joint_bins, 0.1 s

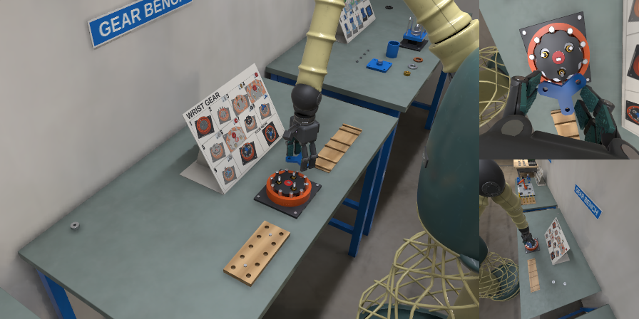R joints 139 17 16 134 -72 -24 32, 520 -179 122, -1 -1 -100, 63 -78 0, 72. Torso joints 736. Base. Camera 455 971 1019, 18 -76 -62, -98 -22 -1

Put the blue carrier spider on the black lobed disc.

125 125 134 124 132 126 129 148 128 128 128 128
